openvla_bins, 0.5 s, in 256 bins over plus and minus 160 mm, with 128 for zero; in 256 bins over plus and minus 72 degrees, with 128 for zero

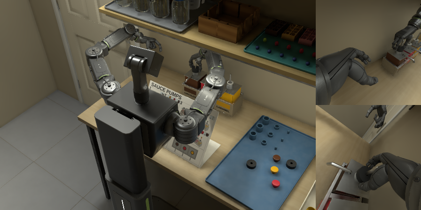R 217 -212 2027, 6 75 66, -60 -50 62, 54, tips 12 6 105, 20 73 106, 6 73 105, -8 34 55, -18 33 50. L -11 -315 2095, 44 89 11, -80 44 -42, 49, tips 13 -8 104, 20 -70 106, 5 -70 106, -8 -34 55, -18 -33 50. Base. Camera 1391, -6 -75 -66

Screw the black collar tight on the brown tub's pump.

128 128 128 128 128 128 139 128 132 128 128 125 128 128 124 128 128 128 128 128 128 128 128 128 128 128 128 128 154 128 128 128 128 128 128 128 128 128 128 128 128 128 128 128 128 128 128
